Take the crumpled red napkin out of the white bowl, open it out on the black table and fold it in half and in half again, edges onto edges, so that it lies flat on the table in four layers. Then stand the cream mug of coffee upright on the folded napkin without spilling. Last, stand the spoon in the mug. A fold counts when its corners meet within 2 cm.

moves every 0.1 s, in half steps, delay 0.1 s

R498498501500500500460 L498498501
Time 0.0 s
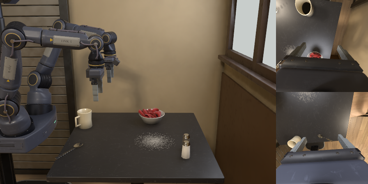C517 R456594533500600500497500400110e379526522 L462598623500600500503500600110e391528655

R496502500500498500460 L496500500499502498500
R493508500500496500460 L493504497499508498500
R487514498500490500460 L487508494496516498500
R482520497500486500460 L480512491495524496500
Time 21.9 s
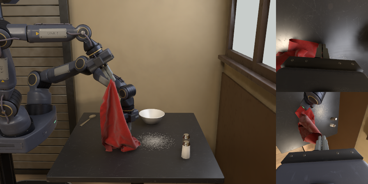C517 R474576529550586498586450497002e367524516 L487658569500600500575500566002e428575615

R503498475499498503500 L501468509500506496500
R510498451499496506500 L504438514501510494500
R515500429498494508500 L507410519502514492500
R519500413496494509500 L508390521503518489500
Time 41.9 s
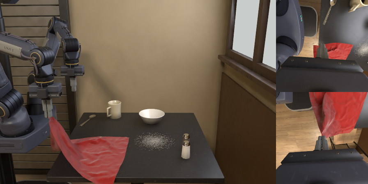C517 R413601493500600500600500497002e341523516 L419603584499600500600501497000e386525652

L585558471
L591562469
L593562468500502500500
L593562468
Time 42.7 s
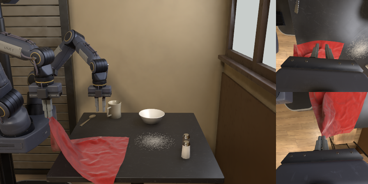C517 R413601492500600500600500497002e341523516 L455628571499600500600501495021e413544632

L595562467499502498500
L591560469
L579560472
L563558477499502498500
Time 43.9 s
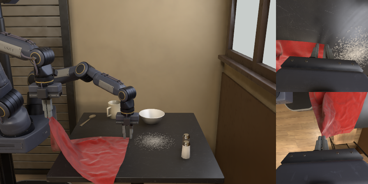C517 R413601492500600500600500497002e341523516 L487658560500600500600500493021e429583610

L498502501500500500500
hold
hold
hold
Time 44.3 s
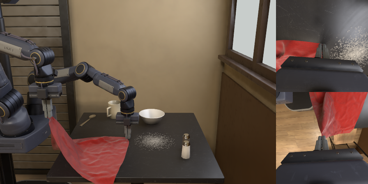C517 R413602492500600500600500497002e341523516 L487658560500600500600500493002e429583610

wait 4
R504516502 L508490509497500495500
R508534502 L522478517495498489500
R515560505 L548474532493496485500
R519574505 L565482540492496484500
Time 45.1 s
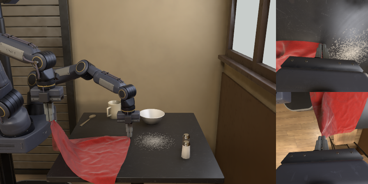C517 R414606492500600500600500497002e343523516 L490656562505600498600495494002e429581612

R525588506 L576492547491498482500
R525592506 L582496548492498479500
R522586505 L578500546492498479500
R519576505 L569504542493498481500
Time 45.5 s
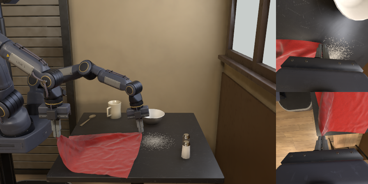C517 R420625493500600500600500497002e354524512 L506655571517598493598482496002e431582618

R515556505 L552508534493498485500
R509538504 L536510527495498489518
R504516502 L517506513
L503500505
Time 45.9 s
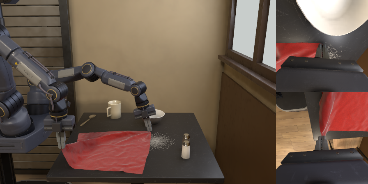C517 R423636494500600500600500497002e363527508 L516657577527596489596473498002e433586622

R498498501 L498498501
hold
hold
L498496501
L507482500
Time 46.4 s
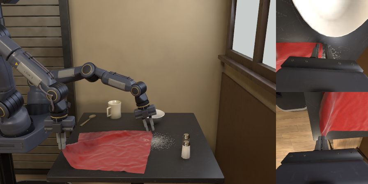C517 R423636494500600500600500497002e364527508 L517657577527596489596473498020e433586622

L512464497
L490442495501500502500
L457430491502498503500
L421444490501496506500e481398542
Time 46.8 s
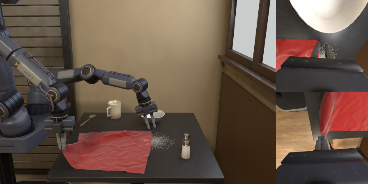C517 R423636494500600500600500497002e364527508 L518651577526596489596473498020e433586619

L397472489504496510500
L383490490503494512500
L379494488503494512500
L377494487503494512500
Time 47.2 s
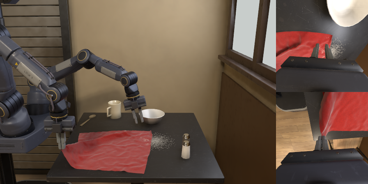C517 R423636494500600500600500497002e364527508 L499643574521597492598479501020e428566627

L377492487503496512500
L377492487504494514500
L377492487504494514500
L379494488506494513500
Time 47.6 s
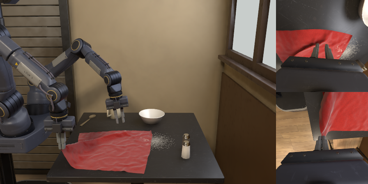C517 R423636494500600500600500497002e364527508 L474642571514599495599487505020e420553629

L379494488506494513500
L377494484504494514500
L380496485503494512500
L385508485502494511500
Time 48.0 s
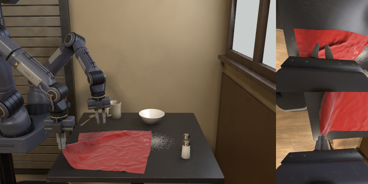C517 R423636494500600500600500497002e364527508 L450641568505600499599495509020e412544628

L394520485501494506500
L417526488500494504500e489494483
L443522491
L471514495
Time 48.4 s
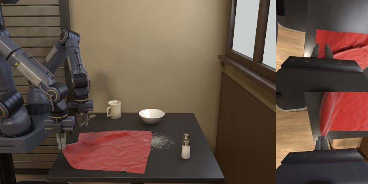C517 R423636494500600500600500497002e364527508 L429644565501600500599499513020e407540625

L488506500500498500500
L498500501500498500500
hold
hold
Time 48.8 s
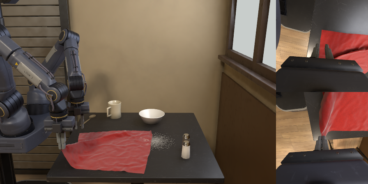C517 R423636494500600500600500497002e364527508 L425646564500600500599500515020e407540624

L495512519500504500500
L491526539500508500500
L489540551500510500500
L491544546500510500500
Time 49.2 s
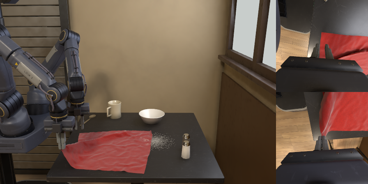C517 R423636494500600500600500497002e364527508 L425649568500600500599500512020e407540625

L493544530
L495538515
L496522505
hold
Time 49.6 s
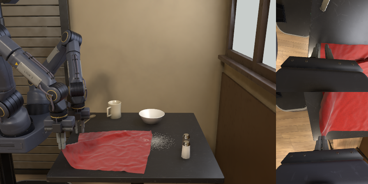C517 R423636494500600500600500497002e364527508 L424657574500600500600500507020e409542626

L499502503500500500480
hold
hold
hold
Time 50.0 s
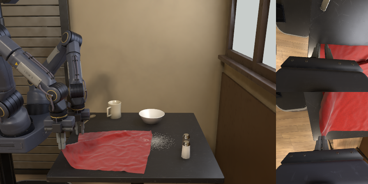C517 R423636494500600500600500497002e364527508 L424658574500600500600500507011e410542626

hold
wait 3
L500494500
L501488502500500500524
L501488502
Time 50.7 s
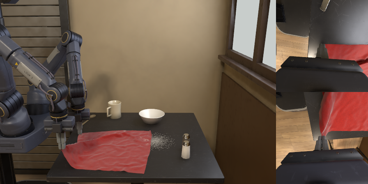C517 R423636494500600500600500497002e364527508 L424658574500600500600500507000e410542626

hold
hold
hold
hold
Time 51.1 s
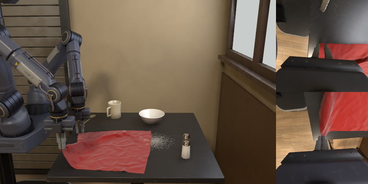C517 R423636494500600500600500497002e364527508 L424657574500600500600500507023e409542626

L498500501
L498508501
L498514501500500500493
L498512501
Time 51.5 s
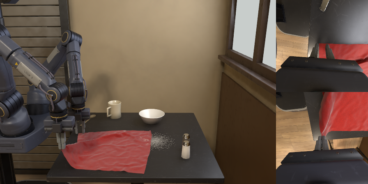C517 R423636494500600500600500497002e364527508 L424658574500600500600500507024e410542626

hold
L499504503
hold
hold
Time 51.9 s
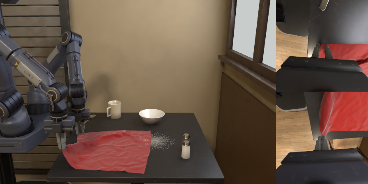C517 R423636494500600500600500497002e364527508 L424658574500600500600500507017e410542625

L498504504500500500496
hold
L497504502
hold
L497504502498500501493
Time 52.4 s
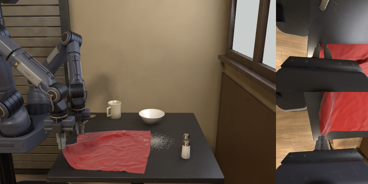C517 R423636494500600500600500497002e364527508 L424658574501600500600499508013e410542625

L497504502498500501493
L498504504
hold
hold
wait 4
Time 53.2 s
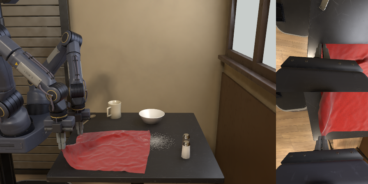C517 R423636494500600500600500497002e364527508 L424658574500600499600500508004e410542626

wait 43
L498486508501504502500
L497464514501506502500
L498442523500508500495
L496432531500508500500
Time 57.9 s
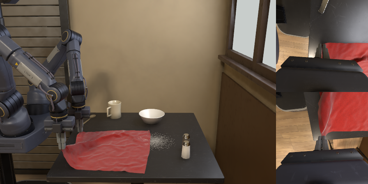C517 R423636494500600500600500497002e364527508 L424654575500600500600500505003e409541628

L496428540500508500500
L499428543500510500500
L500442538500508500500
L498462527500506500500
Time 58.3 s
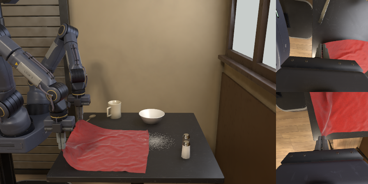C517 R423636494500600500600500497002e364527508 L424639583500600500600500498002e402534640

L500480514
hold
L498498501
hold
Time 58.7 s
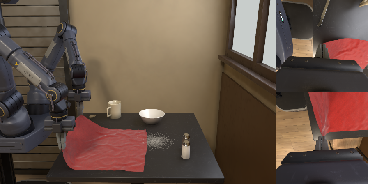C517 R423636494500600500600500497002e364527508 L424636586500600500600500497002e399532645

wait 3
R497496502 L498496501
R494482501 L494482501
R489464502 L491462501
R481440500 L484436501
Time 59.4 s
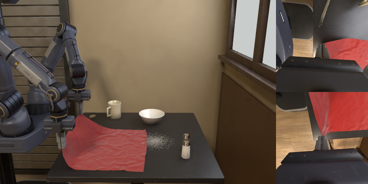C517 R422635494500600500600500497002e363526509 L423635585500600500600500497002e398531645

R477422500 L480416503
R472410501 L478402502
R472406501 L477400500
R474412500 L477406500
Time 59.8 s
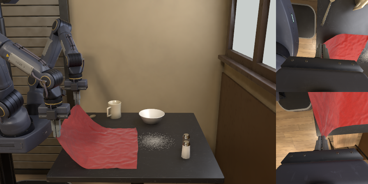C517 R418620494500600500600500496002e352524512 L420619585500600500600500497002e390527650

R476422499 L479416501
R481442500 L485436502
R488460500 L489458502
R494480501 L496478500
